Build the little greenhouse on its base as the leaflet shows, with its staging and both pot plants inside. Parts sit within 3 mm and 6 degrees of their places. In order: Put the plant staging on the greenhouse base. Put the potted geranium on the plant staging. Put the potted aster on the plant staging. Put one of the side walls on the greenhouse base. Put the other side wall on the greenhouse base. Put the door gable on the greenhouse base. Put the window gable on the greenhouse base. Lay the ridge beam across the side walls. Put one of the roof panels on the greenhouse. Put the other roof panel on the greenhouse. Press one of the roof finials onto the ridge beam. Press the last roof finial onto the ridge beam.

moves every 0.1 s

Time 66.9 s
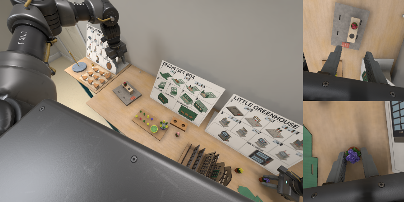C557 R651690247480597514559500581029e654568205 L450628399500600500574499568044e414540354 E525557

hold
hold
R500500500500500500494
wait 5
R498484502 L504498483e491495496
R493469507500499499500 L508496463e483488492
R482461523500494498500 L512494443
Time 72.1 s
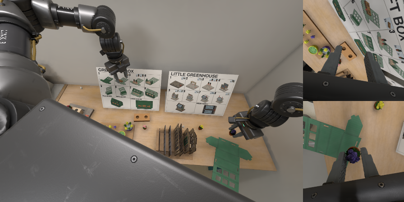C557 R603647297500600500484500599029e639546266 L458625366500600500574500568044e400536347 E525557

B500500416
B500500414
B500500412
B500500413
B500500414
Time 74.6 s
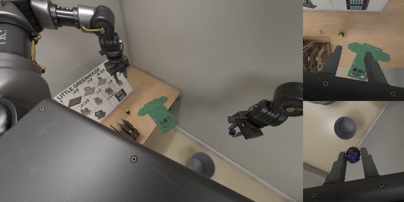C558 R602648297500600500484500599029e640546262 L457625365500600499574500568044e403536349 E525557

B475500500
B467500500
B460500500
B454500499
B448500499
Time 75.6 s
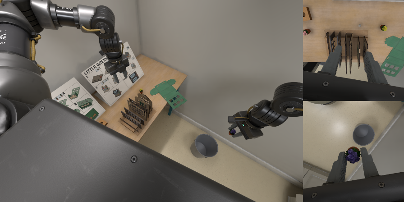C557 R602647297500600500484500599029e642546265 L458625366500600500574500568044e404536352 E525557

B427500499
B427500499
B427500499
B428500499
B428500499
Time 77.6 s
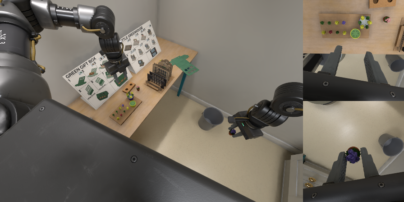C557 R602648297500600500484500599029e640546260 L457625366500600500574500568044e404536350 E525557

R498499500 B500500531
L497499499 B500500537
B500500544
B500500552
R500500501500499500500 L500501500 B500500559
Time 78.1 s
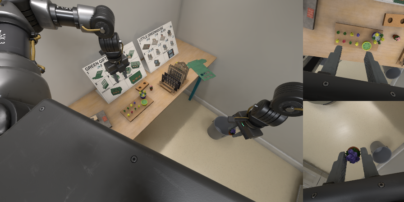C557 R602647298500600500484500599029e641546259 L457625366500600500574500568044e406536351 E525557

B500500564
L498500499 B500500569
B500500573
B500500577
R500500500 B500500580
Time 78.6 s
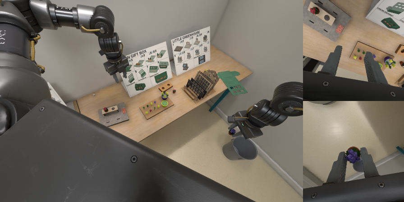C557 R602647298500600500483500599029e641546258 L457625366500600500574500568044e407536352 E525557

R500500500 B500500583
B500500584
B500500585
B500500586
B500500584
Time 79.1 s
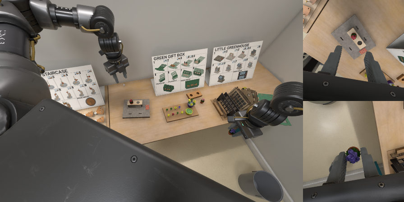C557 R602647298500600500483500599029e641546258 L457625366500600500574500568044e407536352 E525557

B500500582
B500500580
B500500577
B500500573
B500500568
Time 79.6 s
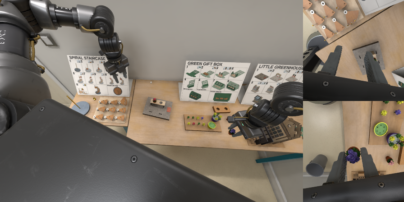C557 R602647298500600500483500599029e641546259 L457625366500600500574500568044e406536351 E525557

B500500563
B500500557
R501500499 B500500549
B500500542
B500500535
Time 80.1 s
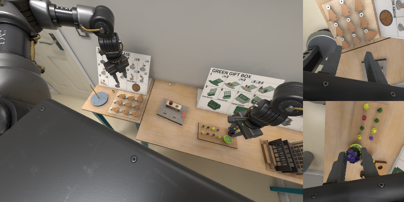C557 R602647298500600500483500599029e641546261 L457625366500600500574500568044e404536350 E525557

R501500499 L502500500 B500500527
B500500520
B500500512
R501500499500501500500
L501499500
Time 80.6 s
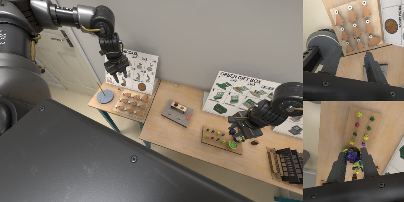C557 R603647298500600500484500599029e640546262 L458625366500600500574500568044e403536349 E525557

hold
hold
hold
hold
E495499
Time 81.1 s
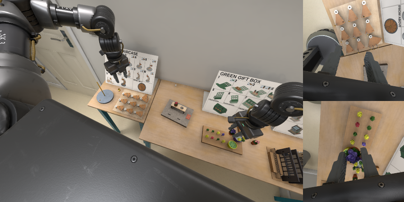C557 R602647298500600500484500599029e640546262 L458625366500600500574500568044e403536349 E525557

E474493
E442485
E408477
E383470
E373468
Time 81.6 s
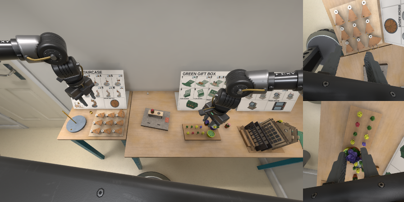C552 R570649330500600500448500585029e619548312 L410627338500600500542500591044e366538302 E503552

E381469
E405476
E441485
hold
hold
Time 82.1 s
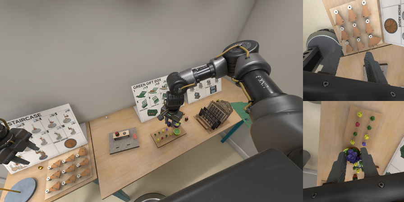C546 R526651348500600500419500558029e578550350 L376629293500600500504500600044e349540243 E480546

hold
hold
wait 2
R488503501500502500500
R473507501500504501500
R455512503500511503500
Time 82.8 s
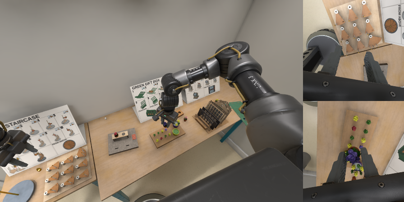C546 R519653349499600500421499561029e572551351 L375629292500600500503500600044e349540242 E480546

R443515504500519504500
R436516505500526506500
R433516504500531507500
R434515504499533508500
R434515504498534508500
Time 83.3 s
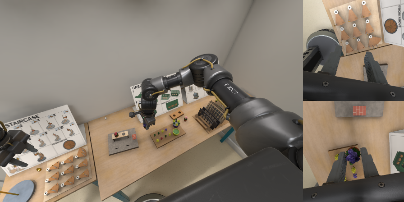C546 R488661351489599501457495590029e551562351 L375629292500600500503500600044e349540242 E480546

R433514505498535509500
R433514505497534509500
R434515504497531508500
R439516503496526507500
R453517501497519505500
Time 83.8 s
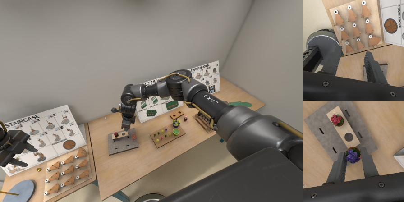C546 R457668352479598502507499600029e530574345 L375629292500600500503500600044e349540242 E480546

R469518501499513504500
R485519501
R496518502
R501512501
R501505501500500500500
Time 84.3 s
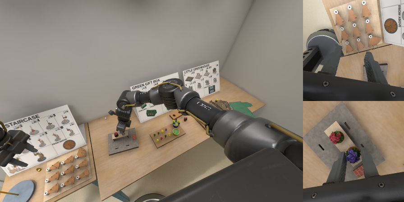C546 R451676352476597504515500599029e522581340 L375629292500600500503500600044e349540242 E480546

hold
hold
hold
hold
hold
R501499500
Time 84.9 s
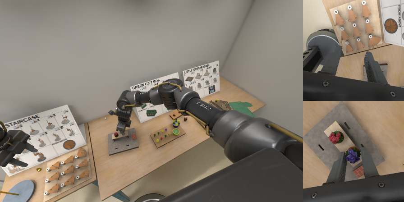C546 R451676352476597504515500599029e522581340 L375629292500600500503500600044e349540242 E480546

hold
hold
hold
R502502498
R503503496
R504504494
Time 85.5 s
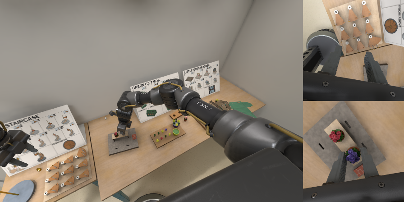C546 R452677352477597504515500599029e523582340 L375629292500600500503500600044e349540242 E480546

R503504495
R502503496
hold
hold
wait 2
R499500500
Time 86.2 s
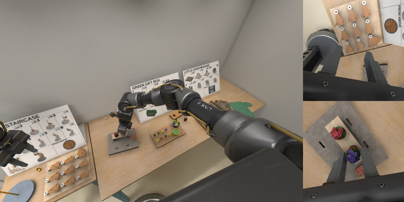C546 R453678350477597504515500599029e524583340 L375629292500600500503500600044e349540242 E480546

R499503500
R499506499
hold
hold
hold
R501504500
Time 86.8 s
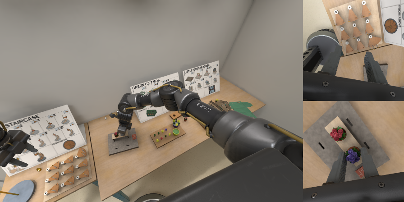C546 R452679350476597504515500599029e523584339 L375629292500600500503500600044e349540242 E480546

R502508500
R502510500
R501509500
R500506500
hold
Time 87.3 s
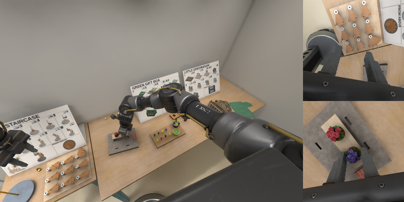C546 R453683350476597504515500599029e523586338 L375629292500600500503500600044e349540242 E480546

hold
hold
R501500500500500500516
R501499500
hold
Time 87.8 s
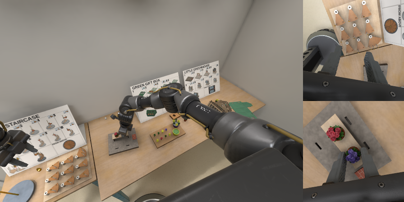C546 R453683350476597504515499599036e523586338 L375629292500600500503500600044e349540242 E480546

hold
R500499500
hold
hold
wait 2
R500482500
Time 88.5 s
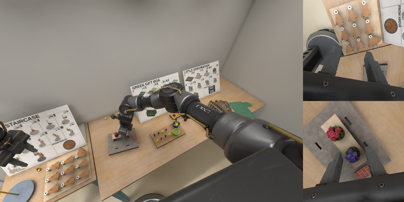C546 R453682350476597504515499599045e523586338 L375629292500600500503500600044e349540242 E480546

R504465501
R521461508500502500500
R543471512500505500500
R561481517500508500500
R569488518500509500500e566487517
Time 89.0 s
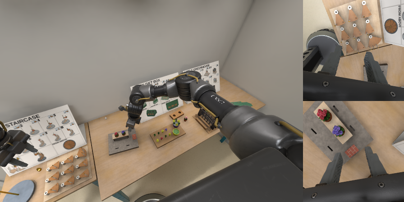C546 R470668355477597507523499597045e539577347 L375629292500600500503500600044e349540242 E480546

R571493520500510500500
R571495520500510501500
R569496520500511501500
R569495520500512501500
R569495519500512501500
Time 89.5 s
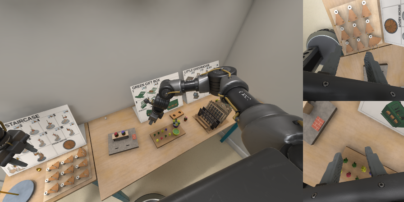C546 R504665365477597512540499591045e572573349 L375628292500600500503500600044e349540242 E480546

R571495518500513501500
R570494518500513501500
R569493519501513502500e556489481
R568492519501513502500
R569491518501513502500
